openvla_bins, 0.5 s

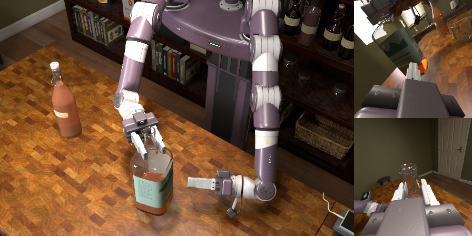R -65 89 1106, 41 64 -65, -91 28 -30, 43. L 45 199 1254, -99 -7 7, 7 0 100, 0. Camera 1131, 0 -72 -70

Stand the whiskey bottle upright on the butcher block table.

129 126 129 128 128 128 89 128 128 128 128 128 128 0
